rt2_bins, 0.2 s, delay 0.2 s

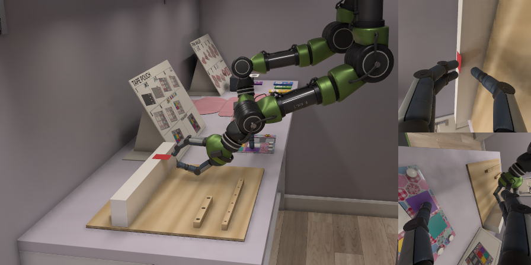R 431 90 76, -24 77 -60, 8 63 77, 126, tips 0 -73 147, 12 74 147, -12 74 147. L 524 392 77, 95 18 -26, -26 -5 -96, 22, tips 0 20 146, 12 -19 146, -12 -19 146. Base. Camera -81 1583 562, 40 -87 -29, -91 -41 -3

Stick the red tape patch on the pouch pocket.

0 124 127 121 128 128 128 1 128 129 128 128 128 128 128 128 128 128 128 128 128 128 128 210 128 128 128 128 128 128 128 128 128 128 128 128
